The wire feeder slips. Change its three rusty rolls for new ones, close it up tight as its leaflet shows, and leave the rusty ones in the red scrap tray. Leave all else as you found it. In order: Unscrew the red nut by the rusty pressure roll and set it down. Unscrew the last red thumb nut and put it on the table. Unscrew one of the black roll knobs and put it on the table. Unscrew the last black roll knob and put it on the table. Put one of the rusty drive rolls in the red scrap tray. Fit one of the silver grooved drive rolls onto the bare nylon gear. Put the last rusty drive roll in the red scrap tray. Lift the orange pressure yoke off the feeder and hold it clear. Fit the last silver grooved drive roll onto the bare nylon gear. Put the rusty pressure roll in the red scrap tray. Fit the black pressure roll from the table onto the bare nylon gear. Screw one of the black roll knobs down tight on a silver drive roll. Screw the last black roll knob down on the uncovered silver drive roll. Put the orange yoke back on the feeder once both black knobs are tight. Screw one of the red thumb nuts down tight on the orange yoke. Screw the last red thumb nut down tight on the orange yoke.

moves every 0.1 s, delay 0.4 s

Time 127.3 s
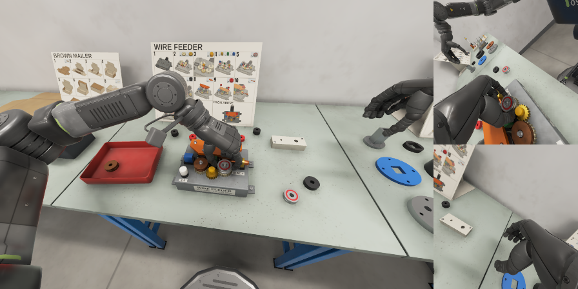C545 R600559323487599503512498599058t515511624i521583626m504583625r488584622l473585609e630544231 L502579309506600501404505528024t515480624i515427625m507455563r490457556l478459551e402547303 E508535

Lm499500506l500501503
Lm499501505r500499503
Lm500501504r500500502l500500502
Lr500500502
hold
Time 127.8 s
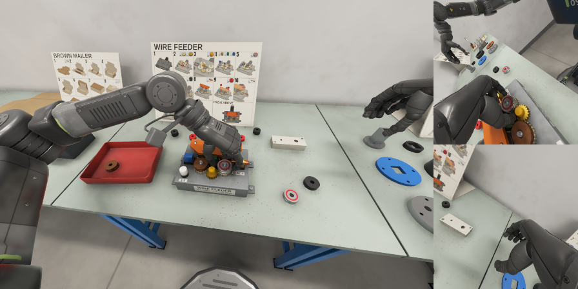C545 R600559323487599503512498599058t515511624i521583626m504583625r488584622l473585609e630544231 L502579309506600501404505528029t515483624i515424625m507455569r490459561l479460555e402547303 E508535

L499497499r500501501l500500502
L499487499500499500500r500501501
L498475499500497501500i500499500
L491466500499492502500r500500501e495478495
L482467501499489503500l501501501
L466477504499487503500
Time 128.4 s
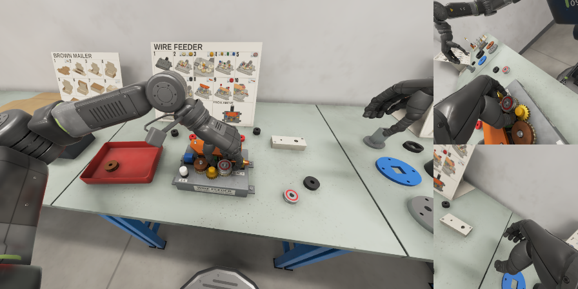C545 R600559323487599503512498599058t515511624i521583626m504583625r488584622l473585609e630544231 L502578309506600501404505528029t515483624i515423625m507456574r490459565l478460558e402547303 E508535

L457493504499487503500
L466508503499490502500
L484516501499494501500
L497514500
hold
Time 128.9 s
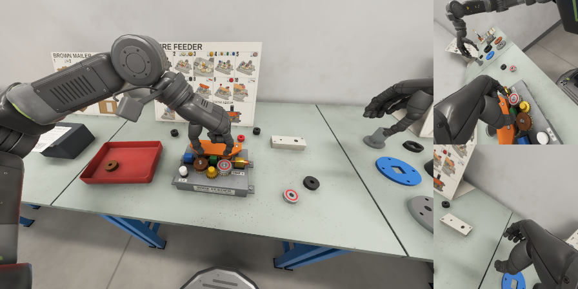C545 R600559323486599503512498599058t515511624i521583626m504583625r488584622l473585609e630544231 L492565310502600501401501512029t515483624i515423625m507456574r490460566l479461560e397539300 E508535

L500500499
hold
hold
hold
L499504499
